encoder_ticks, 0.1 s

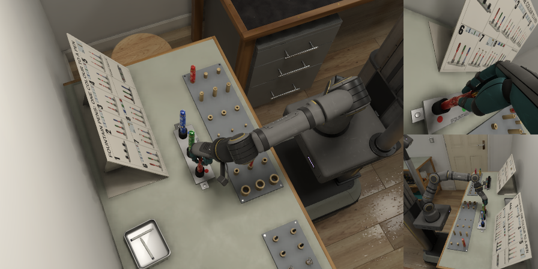R joints -48 30 -46 78 -12 63 66, 561 47 965, -1 0 -100, 61 -79 -1, 4, tips 14 31 104, 18 49 105, 3 47 105. Torso joints 434. Base. Camera 776 476 2148, -19 -39 -90, -92 38 3
1497,2385,1521,2938,1908,2760,2796,4,14,31,104,18,49,105,3,47,105,434,0,0,2048

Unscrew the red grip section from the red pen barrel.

1536,2257,1586,3075,1908,2563,2523,0,14,43,100,17,43,103,3,45,104,434,0,0,2048
